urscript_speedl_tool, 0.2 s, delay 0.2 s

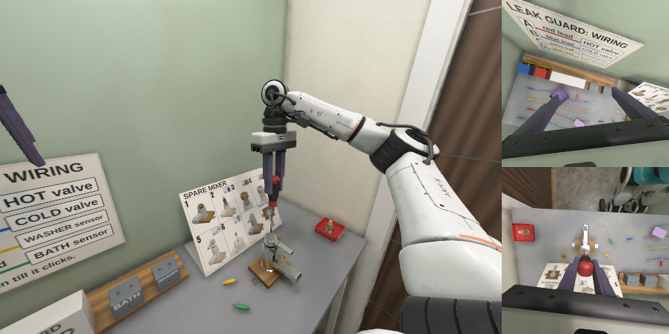R 68 226 451, 2 100 -3, -81 0 -59, 31. L -398 94 212, -16 95 27, 42 -19 89, 128. Base. Camera 552, 0 33 94, 100 0 0

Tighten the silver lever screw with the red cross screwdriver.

speedl(in_tool([-0.003, -0.005, 0.014, 0.00, 0.00, 0.00]), a=5) # right
rq_move(255) # right
speedl(in_tool([0.000, 0.000, 0.000, 0.00, 0.00, 0.00]), a=5) # left
rq_move(0) # left
set_base([0.000, 0.000, 0.00])
